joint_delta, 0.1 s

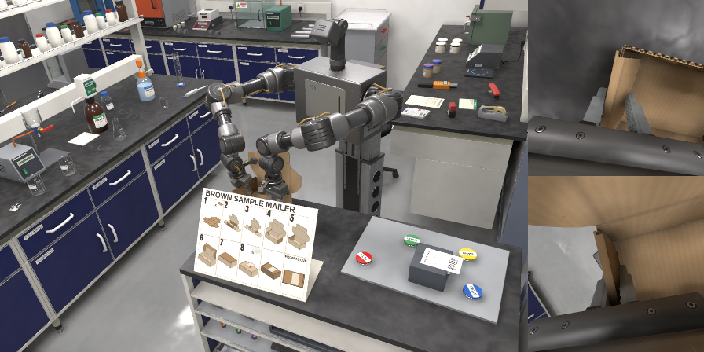R joints 95 12 -122 87 -68 25 -16, 470 -156 915, -35 -6 -94, 0 100 -7, 12. L joints 96 2 -115 94 -68 5 2, 485 47 931, -1 5 -100, 1 -100 -5, 31. Torso joints 798. Base. Camera 1415 1117 1995, -53 -65 -54, -73 68 -9

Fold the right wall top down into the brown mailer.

R499491493494492499501497 L490497495492505493495499 B500500500
